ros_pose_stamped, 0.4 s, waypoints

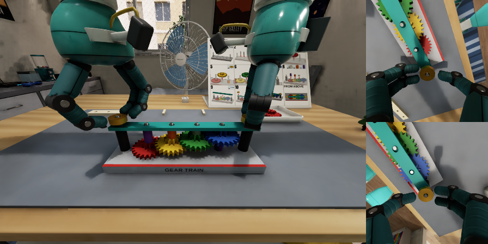R 380 -116 81, 0 0 -100, 88 -48 0, 32, tips 0 -28 130, 12 21 130, -12 21 131. L 379 109 81, 0 0 -100, -88 48 0, 32, tips 0 28 129, 12 -21 131, -12 -21 131. Base. Head 0 26. Camera 191 0 170, 90 0 -44, 0 -100 0
right_pose: {position: {x: 0.3799, y: -0.1160, z: 0.0808}, orientation: {x: 0.861, y: 0.509, z: 0.001, w: 0.001}}
right_gripper: {position: 0.0324}
right_thumb: {thumb_x: 0.0000, thumb_y: -0.0284, thumb_z: 0.1297}
right_index: {index_x: 0.0115, index_y: 0.0208, index_z: 0.1301}
right_middle: {middle_x: -0.0115, middle_y: 0.0214, middle_z: 0.1307}
left_pose: {position: {x: 0.3794, y: 0.1092, z: 0.0809}, orientation: {x: -0.508, y: 0.861, z: 0.000, w: 0.001}}
left_gripper: {position: 0.0324}
left_thumb: {thumb_x: 0.0000, thumb_y: 0.0284, thumb_z: 0.1291}
left_index: {index_x: 0.0115, index_y: -0.0215, index_z: 0.1309}
left_middle: {middle_x: -0.0115, middle_y: -0.0208, middle_z: 0.1307}
base: {forward: 0.0000, left: 0.0000, turn_left: 0.000}
head: {pan: 0.001, tilt: 0.451}

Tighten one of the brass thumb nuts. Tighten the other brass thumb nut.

right_pose: {position: {x: 0.3798, y: -0.1134, z: 0.0807}, orientation: {x: 0.527, y: 0.850, z: 0.001, w: 0.001}}
right_gripper: {position: 0.0378}
right_thumb: {thumb_x: 0.0000, thumb_y: -0.0278, thumb_z: 0.1299}
right_index: {index_x: 0.0115, index_y: 0.0268, index_z: 0.1312}
right_middle: {middle_x: -0.0115, middle_y: 0.0267, middle_z: 0.1307}
left_pose: {position: {x: 0.3789, y: 0.1109, z: 0.0813}, orientation: {x: -0.849, y: 0.528, z: 0.000, w: 0.001}}
left_gripper: {position: 0.0382}
left_thumb: {thumb_x: 0.0000, thumb_y: 0.0283, thumb_z: 0.1294}
left_index: {index_x: 0.0115, index_y: -0.0267, index_z: 0.1306}
left_middle: {middle_x: -0.0115, middle_y: -0.0276, middle_z: 0.1301}
base: {forward: 0.0001, left: 0.0000, turn_left: 0.000}
head: {pan: 0.003, tilt: 0.450}
